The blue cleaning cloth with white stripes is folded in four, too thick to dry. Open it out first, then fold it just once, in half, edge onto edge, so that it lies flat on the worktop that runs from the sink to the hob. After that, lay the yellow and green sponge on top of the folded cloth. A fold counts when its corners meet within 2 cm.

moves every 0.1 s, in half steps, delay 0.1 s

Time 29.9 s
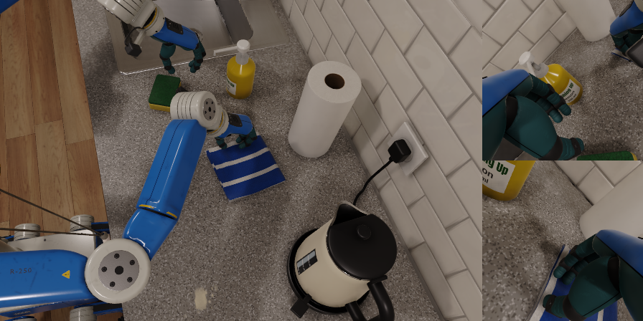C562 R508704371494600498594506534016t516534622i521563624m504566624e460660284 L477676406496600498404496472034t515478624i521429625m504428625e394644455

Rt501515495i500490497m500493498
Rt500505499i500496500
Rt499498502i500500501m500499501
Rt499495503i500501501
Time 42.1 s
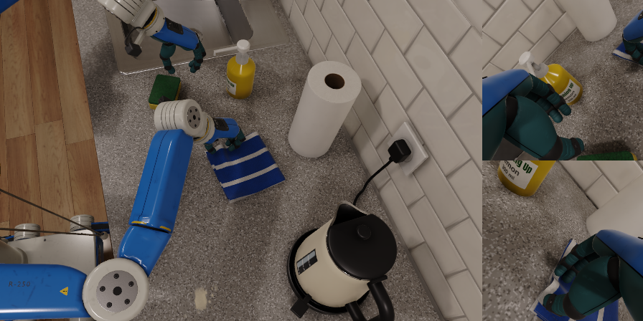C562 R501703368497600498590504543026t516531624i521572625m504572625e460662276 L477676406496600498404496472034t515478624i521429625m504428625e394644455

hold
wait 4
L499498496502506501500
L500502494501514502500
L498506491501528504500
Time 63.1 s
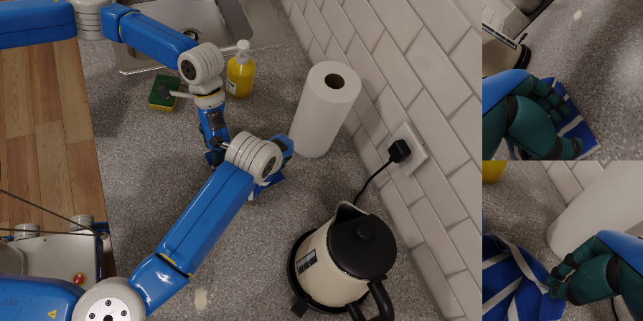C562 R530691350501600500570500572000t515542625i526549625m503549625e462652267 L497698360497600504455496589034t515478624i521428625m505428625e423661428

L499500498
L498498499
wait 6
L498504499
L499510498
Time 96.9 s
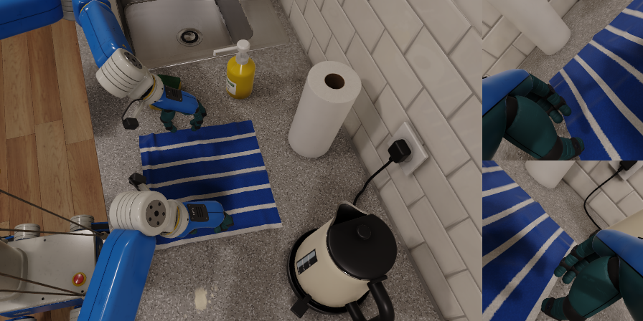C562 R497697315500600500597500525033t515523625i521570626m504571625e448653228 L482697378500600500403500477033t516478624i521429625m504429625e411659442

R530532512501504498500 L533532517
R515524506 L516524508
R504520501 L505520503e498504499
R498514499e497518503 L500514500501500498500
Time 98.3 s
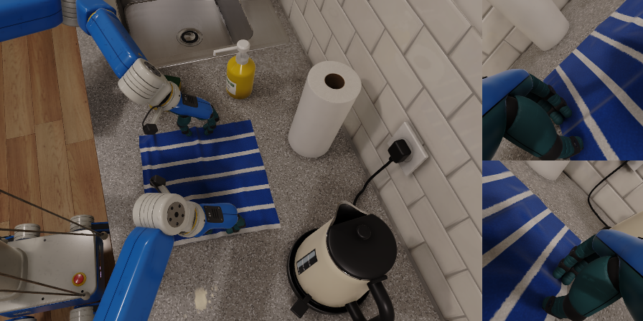C562 R501704317501600500597499524025t515526625i521566626m504567625e449658232 L486705380501600500403501477027t515475624i521433626m504433625e411662441

Rt501513497i499490497m500496499 Lt501491498i500506498m500503499
Rt502519494i499487496m500494498 Lt502483495i499511496m500506498
Rt501513496i499492497m500495498 Lt502480494i499513496m500507498
Rt500503500i500498500m500498500 Lt501487496
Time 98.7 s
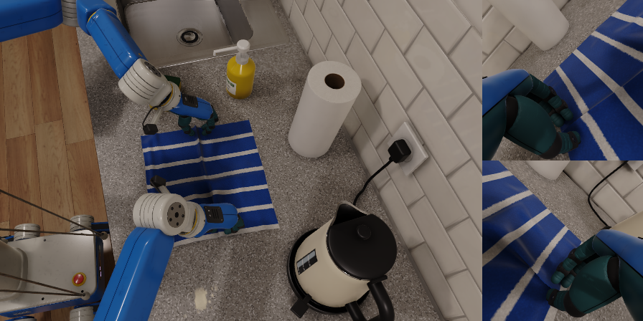C562 R502705317501600500597499524002t516541621i521554623m504561624e449658232 L487705380501600500403501477006t516462622i521443623m504439624e411662441

Rt500497501i500501501m500500501 Lt500496499i500503500
Rt499496502i500501501m500501501 Lt500499500i500502500m500500501
Rt499496502m500500501 Lt500502501i500501500
Rt499496502i500501501 Lt499503502i500500501
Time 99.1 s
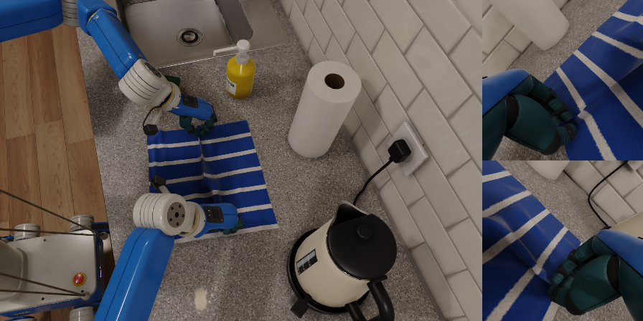C562 R502705317501600500597499524005t516538623i521555624m504561624e449658232 L487705380501600500403501477002t516460622i520444623m504441624e411662441

Lt499504502i500499501m500499501
Lt499504501
Rm500499500 Lt500503501m500500501
Rt500504499i500496499m500498500 Lt500497499i500503499m500502500
R498498499t501512496i500491497m500495499 L500498500t501488496i500508498m500504499
Rt502520492i499487495m500493497 Lt502482493i500512496m500506498
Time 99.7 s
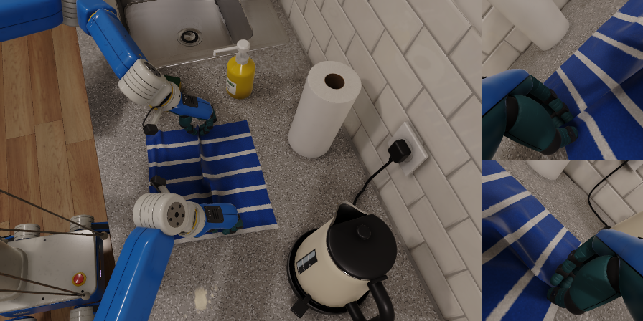C562 R501705317501600500597499524000t515540623i521553624m504558624e449658232 L487705380501600500403501477001t516460622i521446624m504443624e411662441

Ri499489495m500493497 L498496499m500505498
Rt502516493i499488495 Lt502483493i499512495m500505498
hold
R498492501 L498492499
R497484503i500488495 L499484498t502483493i499513495m501504499
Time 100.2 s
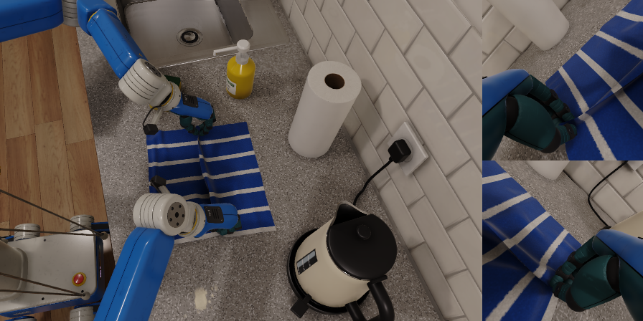C562 R501705317501600500597499524000t513547620i520552624m504554622e449658232 L487705380501600500403501477000t516459622i521445624m504446623e411662441

R497470503t504512495 L499470496
R497454505m500497499 L499454496
R497442505 L497442495t502482493i499514494m500505498
R493438502t502495504i499499501m500500503 L495438497
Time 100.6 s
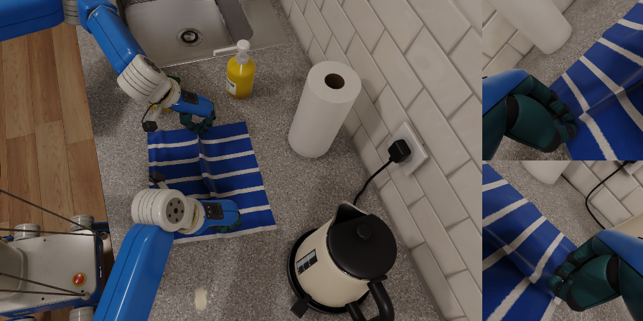C562 R501698318501600500597499524000t513547620i522551624m504554623e450654232 L487698379501600500403501477000t516459623i521445625m505446624e412658441

R486434498 L487434494
R477428494t502497503m500498502 L477430494t501482492i498515494
R469422492t502502499i499495498m500499499 L469422492
R467426493t502506498i499494498m500497499 L467426493m500505498e505460505
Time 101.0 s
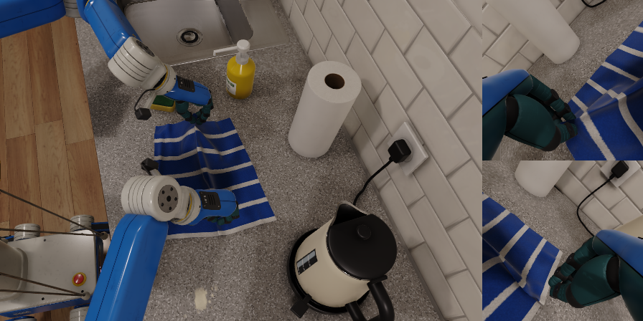C562 R499687318501600500597499524000t514542624i521552626m504553626e450650231 L485687378501600500403501477000t517459623i523445625m504447623e413654441

R478452496t502503499i500496499m500499499 L478452496t501481492
L490482497
hold
R500498500 Li497515494
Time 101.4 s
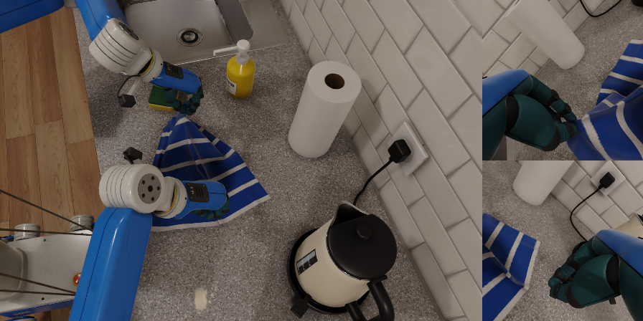C562 R495677317501600500597499524000t514542624i521551626m504552625e450645230 L480678377501600500403501477000t517459623i523446625m504448623e414649442

hold
Ri500497499 Li497516493
hold
hold
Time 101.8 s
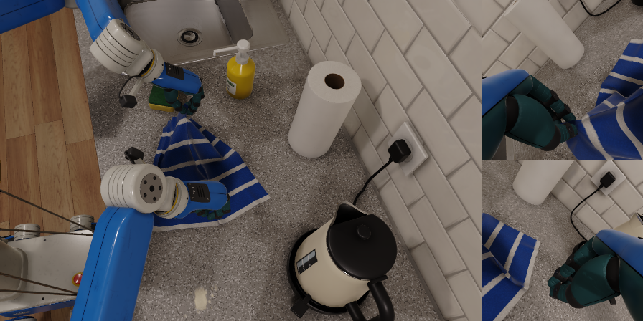C562 R495678317501600500597499524000t514542624i522551626m504552625e450645230 L481678377501600500403501477000t516459623i521446626m504448623e414649442

hold
hold
R499500502t501502499i499498499
R499506504t501498500i500502500m500503501
R500514508500498500500t501488501i500511501m500511501
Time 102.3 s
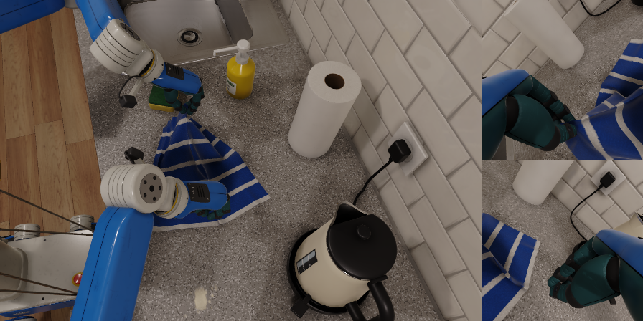C562 R495678317501600500597499524000t514542624i522551626m504552625e450645230 L481678377501600500403501477000t515459623i520445626m504448623e414649442

R503520511501496498500t501483500i500518500m500515500
R505526514501496498500t501482500i500518500
R505530514501496498500t500489500i499511499m500510500
R506534516501496498500t500495500
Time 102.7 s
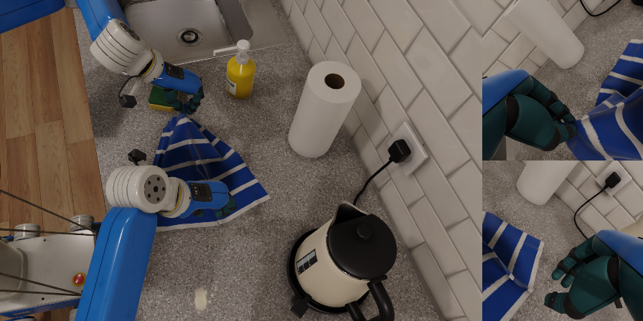C562 R496683319502600500597498526028t515525624i522569626m504567625e451648232 L481678377501600500403501477000t515459623i520445626m504448623e414649442

R506536518501496498500
R506538518501496498500
R506540516501496498500
R505538514501496498500
